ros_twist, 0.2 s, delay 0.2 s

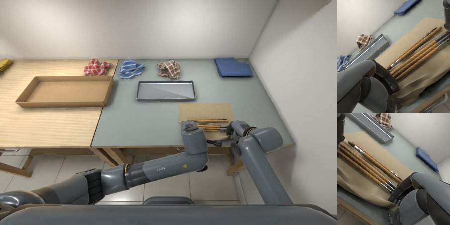R 423 -291 16, 1 0 -100, 100 0 1, 14, tips 17 33 123, 25 64 124, 6 63 124, -13 40 67. L 423 -98 16, 0 0 -100, -100 0 0, 15, tips 17 -33 123, 25 -65 124, 6 -64 124, -13 -40 66. Base. Head 0 54. Camera 123 0 629, 58 0 -81, 0 -100 0

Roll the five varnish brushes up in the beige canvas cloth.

right_twist: {linear: {x: -0.008, y: 0.000, z: -0.003}, angular: {x: 0.00, y: 0.00, z: 0.00}}
right_gripper: {position: 0.033}
right_thumb: {thumb_x: 0.000, thumb_y: -0.018, thumb_z: 0.003}
right_index: {index_x: 0.001, index_y: 0.015, index_z: 0.003}
right_middle: {middle_x: 0.000, middle_y: 0.011, middle_z: 0.002}
right_ring: {ring_x: 0.000, ring_y: 0.000, ring_z: 0.000}
left_twist: {linear: {x: -0.011, y: 0.000, z: 0.000}, angular: {x: 0.00, y: 0.00, z: 0.00}}
left_gripper: {position: 0.033}
left_thumb: {thumb_x: -0.002, thumb_y: 0.022, thumb_z: -0.002}
left_index: {index_x: 0.000, index_y: 0.000, index_z: 0.000}
left_middle: {middle_x: 0.000, middle_y: -0.005, middle_z: 0.000}
left_ring: {ring_x: 0.000, ring_y: 0.000, ring_z: 0.000}
cmd_vel: {linear: {x: 0.000, y: 0.000}, angular: {z: 0.00}}
head: {pan: 0.00, tilt: 0.00}
